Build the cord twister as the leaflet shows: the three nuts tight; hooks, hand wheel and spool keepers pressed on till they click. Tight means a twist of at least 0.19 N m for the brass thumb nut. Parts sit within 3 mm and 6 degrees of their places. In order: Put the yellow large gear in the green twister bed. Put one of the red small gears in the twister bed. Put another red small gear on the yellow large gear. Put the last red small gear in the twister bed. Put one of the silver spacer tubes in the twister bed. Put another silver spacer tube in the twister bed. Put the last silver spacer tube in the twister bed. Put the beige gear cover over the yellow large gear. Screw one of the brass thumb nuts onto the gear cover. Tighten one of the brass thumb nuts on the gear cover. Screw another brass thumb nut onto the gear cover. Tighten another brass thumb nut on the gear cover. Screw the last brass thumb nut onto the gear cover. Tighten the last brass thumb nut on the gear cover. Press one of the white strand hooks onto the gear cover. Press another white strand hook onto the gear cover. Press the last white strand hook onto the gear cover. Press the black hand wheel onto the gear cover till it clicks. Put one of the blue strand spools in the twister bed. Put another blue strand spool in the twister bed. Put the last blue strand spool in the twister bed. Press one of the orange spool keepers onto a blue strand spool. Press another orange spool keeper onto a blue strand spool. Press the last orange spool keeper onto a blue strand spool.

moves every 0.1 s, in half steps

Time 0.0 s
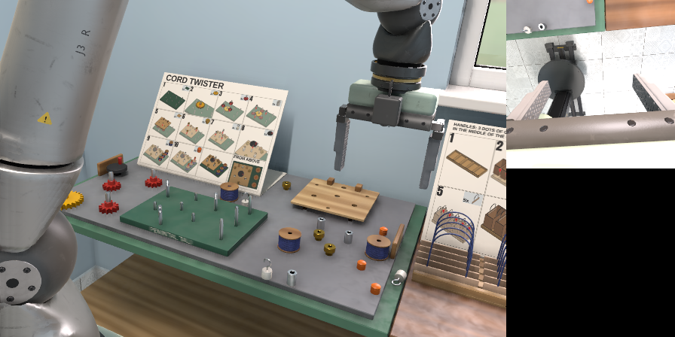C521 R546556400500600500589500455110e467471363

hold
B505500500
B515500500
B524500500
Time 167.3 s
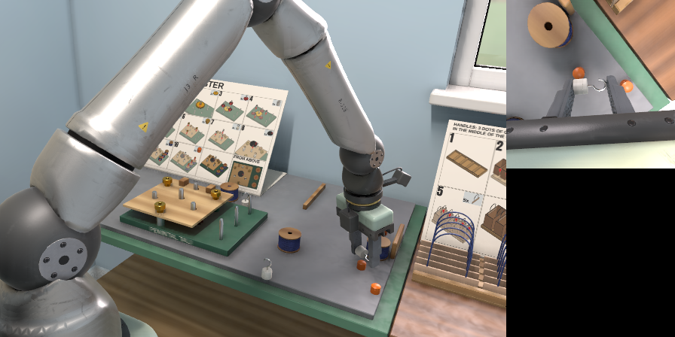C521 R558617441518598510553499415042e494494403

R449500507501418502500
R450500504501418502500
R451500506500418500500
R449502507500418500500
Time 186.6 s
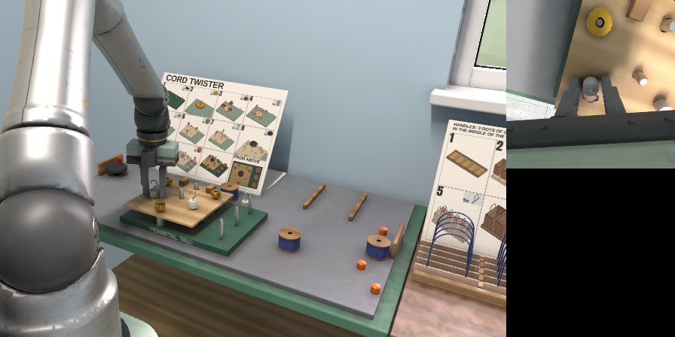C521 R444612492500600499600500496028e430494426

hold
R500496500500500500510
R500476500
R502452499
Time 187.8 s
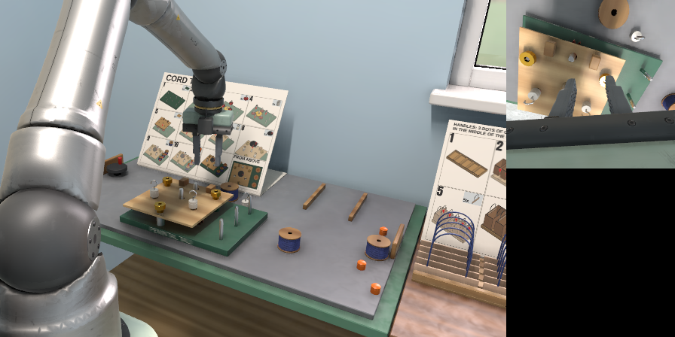C521 R478595503499600499600501492038e444495428

R606502534500504500500
R600508532502504499500
R575540523502504499500
R547572513
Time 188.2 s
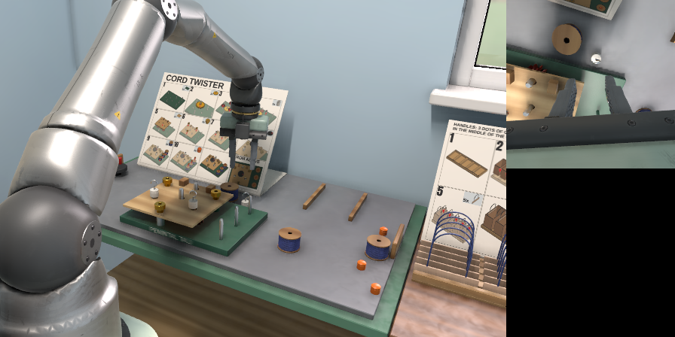C521 R497601509499600500599501489038e456506436

R520572506
R507552503e499526517
R498526501
R497510499
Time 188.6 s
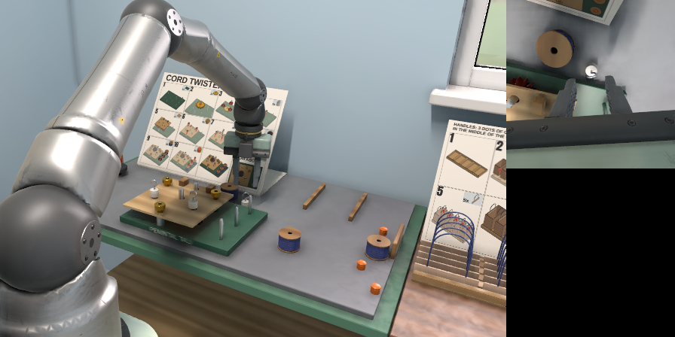C521 R498611510500600500599500489038e457512440

hold
R500500500
R500504500
R500520500
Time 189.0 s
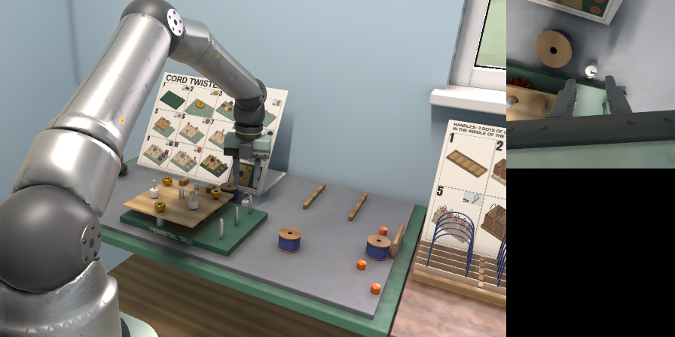C521 R498611510500600500599500489038e457512440

R501540502
R503554501
R502556499
R500542500
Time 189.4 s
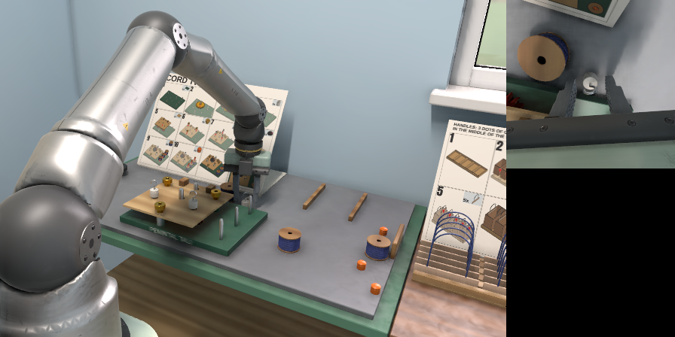C521 R499623510500600500599500489038e459518442

R498528501
R500514500
hold
hold
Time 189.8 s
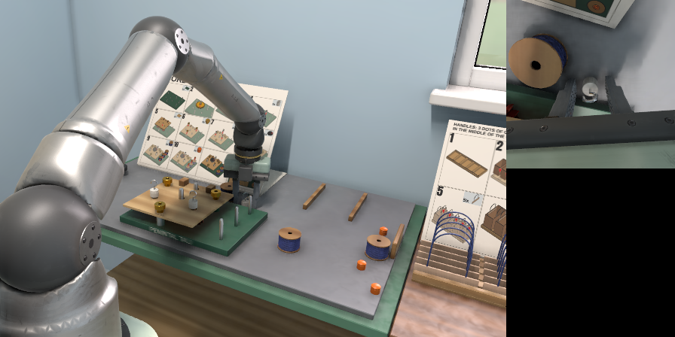C521 R499626510500600500599500489038e459520443

R498500501500500500462
hold
R499500498
hold
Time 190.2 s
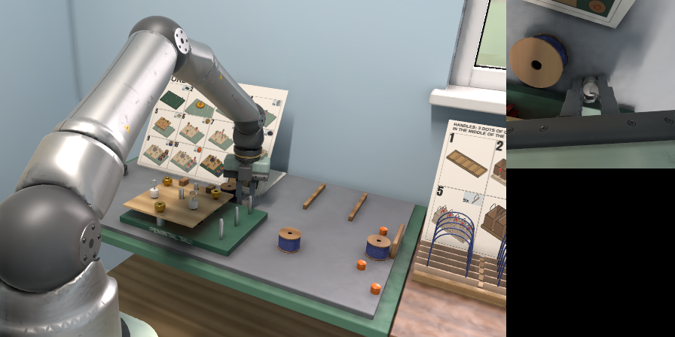C521 R499625509500600500599500489019e459520443

R500500500
hold
hold
R500480500
R497456499500502500500
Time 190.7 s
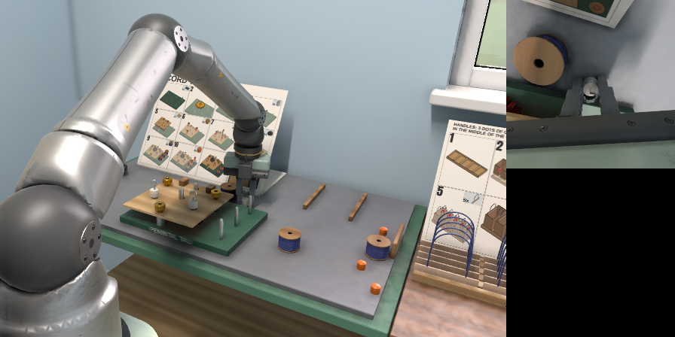C521 R499622510500600500599500489019e459519443

R487428499
R471412500500504500500
R441422498500510500500
R413446495497512499500
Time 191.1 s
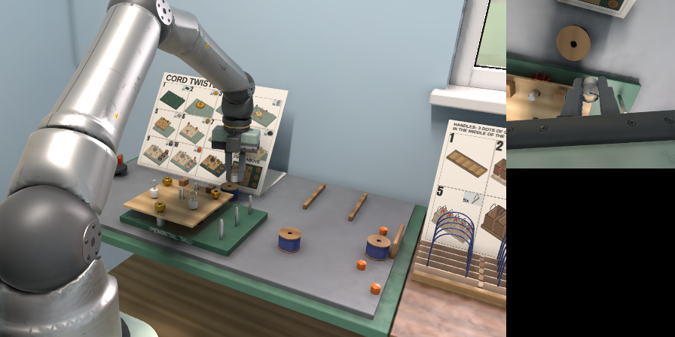C521 R489606509500600500599500483019e453508438

R397476493497514499500
R397498493500516500500e435480488
R420514495500512500500e449492495
R448520498500508500500e469502501
